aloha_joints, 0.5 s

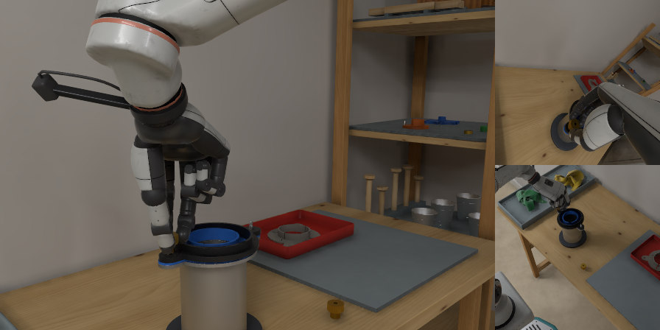R joints -38 17 97 -66 84 80, 589 230 189, 3 -2 -100, 63 -78 3, 15, tips 18 49 177, 35 86 179, 7 83 176, -14 61 79, -31 60 72. Torso joints 505. Base. Camera 27 574 404, 74 -64 -18, -65 -76 0
[-0.655, 0.290, 1.691, -1.147, 1.458, 1.404, 0.11, 0.018, 0.049, 0.177, 0.035, 0.086, 0.179, 0.007, 0.083, 0.176, -0.014, 0.061, 0.079, -0.031, 0.060, 0.072, 0.505, 0.000, 0.000, 0.000]

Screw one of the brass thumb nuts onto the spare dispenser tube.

[-0.615, 0.631, 1.191, -1.309, 2.260, 1.518, 0.00, 0.022, 0.074, 0.168, 0.032, 0.071, 0.173, 0.008, 0.074, 0.173, -0.014, 0.061, 0.079, -0.030, 0.059, 0.073, 0.505, 0.000, 0.000, 0.000]
